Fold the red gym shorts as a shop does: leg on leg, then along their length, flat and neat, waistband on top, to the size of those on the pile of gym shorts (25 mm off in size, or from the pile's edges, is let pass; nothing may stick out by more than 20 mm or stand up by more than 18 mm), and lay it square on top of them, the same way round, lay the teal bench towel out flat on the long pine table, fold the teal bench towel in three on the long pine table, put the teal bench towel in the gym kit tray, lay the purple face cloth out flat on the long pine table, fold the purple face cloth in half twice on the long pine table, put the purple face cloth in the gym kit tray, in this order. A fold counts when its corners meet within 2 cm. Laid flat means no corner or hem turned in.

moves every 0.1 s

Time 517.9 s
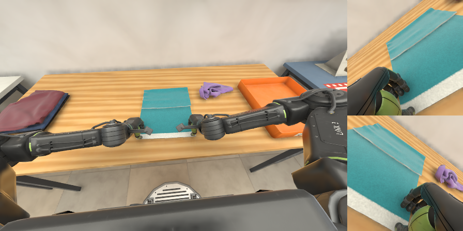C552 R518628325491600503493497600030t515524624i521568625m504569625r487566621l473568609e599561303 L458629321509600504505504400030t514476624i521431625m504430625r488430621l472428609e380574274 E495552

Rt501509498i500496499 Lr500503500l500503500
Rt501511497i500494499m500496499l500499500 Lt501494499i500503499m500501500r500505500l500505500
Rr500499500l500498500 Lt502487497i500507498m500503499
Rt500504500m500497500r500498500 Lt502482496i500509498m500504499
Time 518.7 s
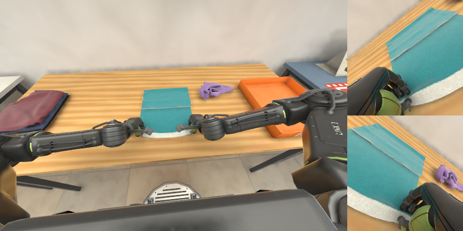C552 R518629326491600503494496600013t516536622i521562624m504564624r487561621l473563609e599561303 L458629321509600504505504400008t516459621i521439624m504435624r488437621l473434609e380575274 E495552

Rt499495502i500502501r500500501l500501500 Lt499505502i500500501m500501501r500503500l500503500
Rt499494502i500503501m500503502r500503500l500503500 Lm500501501r500503500l500503500
Rt499499500i500501500m500502501r500500501l499500500 Lm500502501
Rt500504499i500498499m500500501r500499500l500499500 Lt500501500i500501500r500502500l500502500
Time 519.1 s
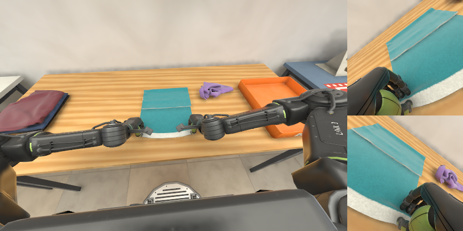C552 R518629326491600503494496600015t516534623i521563625m504565624r487562622l472565609e599561303 L458629321509600504505504400010t516463622i521439624m504436624r488440622l472438609e380575274 E495552

Rt500509497i500494498m500498500l500498500 Lt500498500i500502500m500502500
Rt501513496i500492498m500497499 Lt500496499i500504499m500503500l500501500
Rt501512496 Lt501490497i500506498m500504499r500501500l500501500
Ri499495499m500498500r500499500l500499500 Lt501489496i499507498m500504499r500502500l500502500
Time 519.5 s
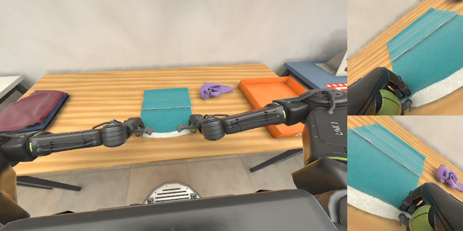C552 R518629326491600503494496600004t516542621i521559624m504563623r487561622l472563609e599561303 L458629321509600504505504400005t516460622i521441624m504439624r488441622l472439609e380574274 E495552

Rt501508497i499494498 Lt501489496i499507498m500504499
Rm500498500r500499500l500499500
Rt501509497m500498500r500499500l500499500 Li500507498r500501500l500501500
Ri500493498 Lt501490496i500508498m501503500r500501500l500501500
Rm500498500r500499500l500499500
Rm500497500 Lt501489496m500504499r500501500l500501500
Rr500499500l500499500 Lm500504499r500502500l500501500
Rt501509496 Lt501488496i500508497
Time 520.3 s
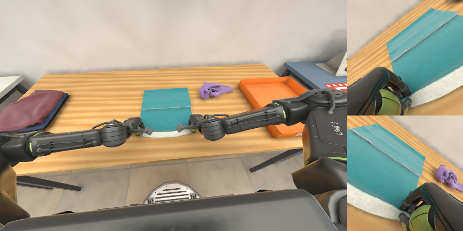C552 R518629326491600503493496600003t516543621i521559624m504561623r487558622l472560609e599561303 L458629321509600504505504400002t516459622i521442625m504441624r488445622l472443609e380574274 E495552

Ll500501500
Li499509497m500504499
Lt501488495r500501500l500501500
Lm500505499
Ri500492498
Li500510497
Rt501510496 Lt501487495l500501500
Rm500497500r500499500l500499500 Lr500501500
R500501498 L499501497
R500495498 L499495498e499493502
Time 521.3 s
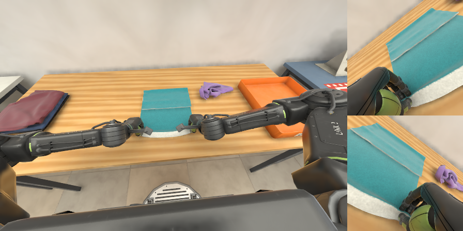C552 R518629325491600503494496600003t516542622i521559624m504561624r488557622l472559609e599561303 L458629321509600504505504400002t516459622i521442625m504442625r487446622l472445609e380574274 E495552

R500488499 L500488500m500505498
R500482501t501511496i499492497m500497499r500499500l500499500 L500482502i500510497r500501500
R500479503e501487500 L500479503l500501500
R500477505501500500500e503484500 L500478505501500500500t501486494i499511496
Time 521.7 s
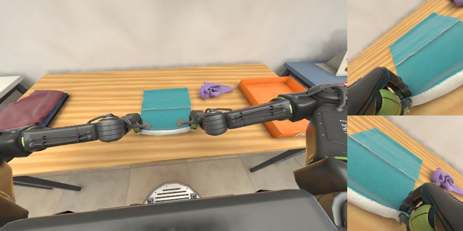C552 R518621326491600503493497600002t516543622i521559624m504560624r488557622l472558609e600557302 L458621322509600504505504400001t516459623i521443625m504442625r487447622l472445609e380570275 E495552

R500476508502500501500i500491497e502484499 L500477507m501505498
R500476510t501511495 L499476509502500500500
R499476512502500500500 L499475512
R499476514 L499476514502499500500
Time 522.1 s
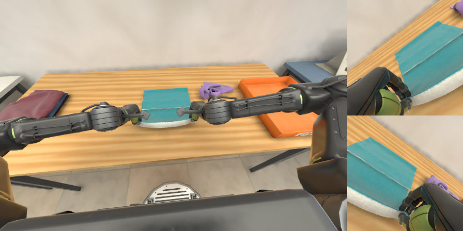C552 R518611331491599506493494600002t517543622i521559624m504560624r488556622l472558609e601551302 L457611327509599506505506400001t516459622i520443625m504443625r487447622l472446609e380566277 E495552

R499477516502500500500 L500477516
R499477520 L499477518502500500500
R499478522502499501500 L498478521502500500500
R499480524502499501500 L498480524502500500500
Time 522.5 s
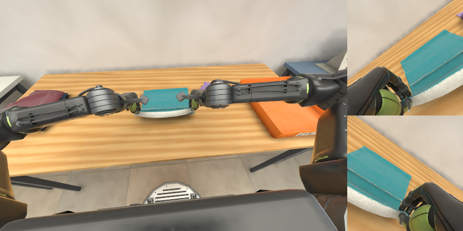C552 R518602341491599508493491599002t517543622i522559625m504560624r488556622l472558609e601546302 L457602336508599509505508401001t516459622i520443625m504443625r487447622l472446609e381561279 E495552

R500482527502500500500e496489501 L499482525502500500500e507489508
R500486529502500500500 L499485527
R499488530 L498489529
R499491531 L498491530501499500500
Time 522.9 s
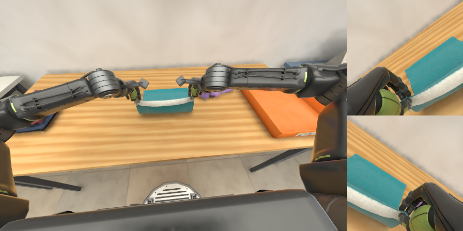C552 R517597354491599509493490599001t517543621i522559625m504560624r488556622l472558609e599543303 L456597348508599510506510401001t516459622i520443625m504443625r487447622l472446609e384558283 E495552

R499492532 L498492531
R499495532500499500500 L499495532
R499498532e488499508 L498498532500500500500
R499502532e488500508 L498502531
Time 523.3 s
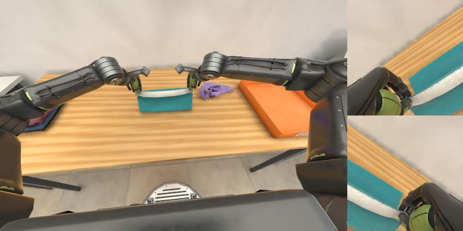C552 R516596368491599509492491599001t517543621i522559625m504560624r488556622l472558609e594543305 L455596362508599510506510401001t516459622i520443625m504443625r487447622l472446609e389558288 E495552

R500505532e486503509 L498506530500499500500
R500509530500500500500 L498510529
R500511529 L498511529499500500500
R500512528499500500500 L498513527499500500500e515502511
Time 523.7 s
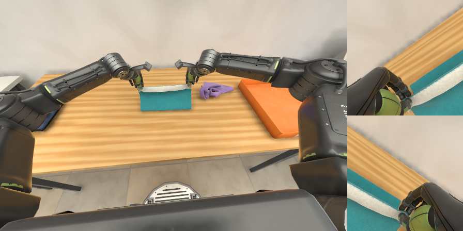C552 R516600381491599508492492599001t517543621i522559625m504559624r488556622l472558609e588545309 L455600376508599508506508401001t516459622i520443625m504443625r487447622l472446609e395559293 E495552

R500513526 L498515524
R499515523499500500500 L498516522499499500500
R499517522 L498518521
R500518520500500500500e482509508 L498520519499500500500
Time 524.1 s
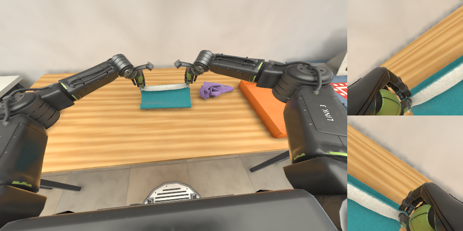C552 R515607392491599505491494599001t517543622i522559625m504559624r488556622l472558609e581549313 L454607386508599507507506400001t516459622i520443625m504443625r487447622l472446609e402561297 E495552

R501519517499500500500 L498520516499500500500
R501518515 L499519513
R500519512 L499520511499499500500
R500517510500500500500 L499518509
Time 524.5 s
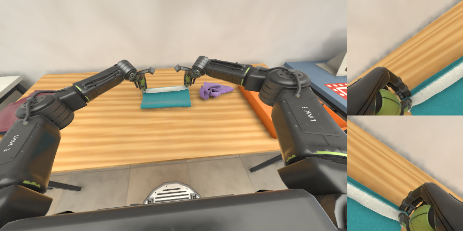C552 R515617398491600504491496599001t517543622i522559625m504559624r488556622l472558609e575554315 L454617392509600505508504400001t516459622i520443625m504443625r487447622l472446609e408565300 E495552

R501517508 L499517508
R500517507500500500500 L499516506500500500500
R500514506 L499515504
R500508502500500500500 L499509502
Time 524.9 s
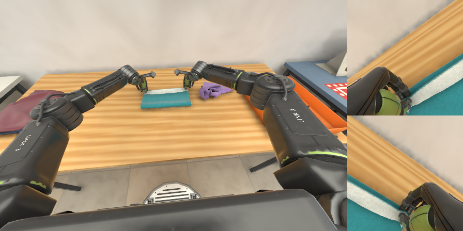C552 R515624401491600503491496600001t517543622i522559625m504559624r488556622l472558609e570559316 L454624394509600504508504400001t516459622i520443625m504443625r487447622l472446609e412569301 E495552

L499502500
L500499498500500500500
L500499498
R501499499
hold
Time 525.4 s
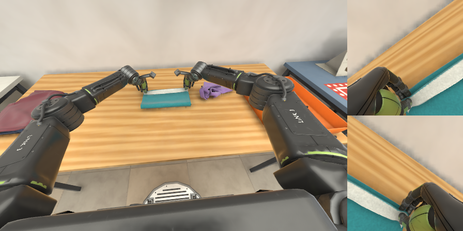C552 R515624401491600503491496600001t517543622i522559625m504559624r488556622l472558609e570560316 L454624395509600504507504400001t516459622i520443625m504443625r487447622l472446609e413569301 E495552

R501500497 L500500497
R501502495 L500502495
R501503494 L500503494
R501502494 L500503494
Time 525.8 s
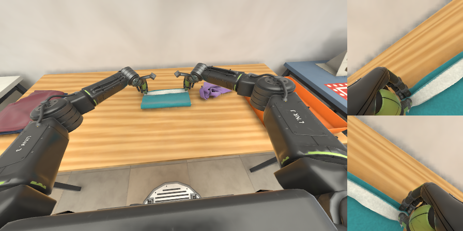C552 R515625400491600503491496600001t517543621i522559625m504559624r488556622l472558609e571560316 L454625393509600504507504400001t516459622i520443625m504443625r487447622l472446609e412570300 E495552

hold
hold
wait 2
R500498499t500511496 L499498499t501488496i500509497
Rt500506498i499494498m500499500r500501500l500501500 Lt501493498i500506498m500502499r500498500l500498500
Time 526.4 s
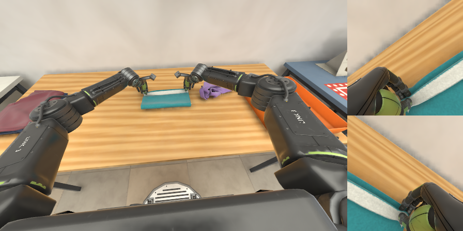C552 R515626399491600503491496600001t517543622i522559625m504559624r488556622l472558609e571560315 L454625393509600504507504400001t516459623i520443625m504443625r487447622l472446609e411570300 E495552

R500497500t499495501i499501500m500503501r500506500l500506500 L499498500t500503500i501499499m500498500r500493500l500493500
Rt498487503i499505501m500505502r500508500l500508500 L500498500t499510502i500495500m500495501r500490500l501492500
R500497500t498484502i500507500m500506501r500509500l500508500 L500497499t499512502i500494500m500494500l500492500
R499497499t499485502i500508501m500506501r500507500l500507500 Lt499514502i500492501m500493501r500492500l500492500
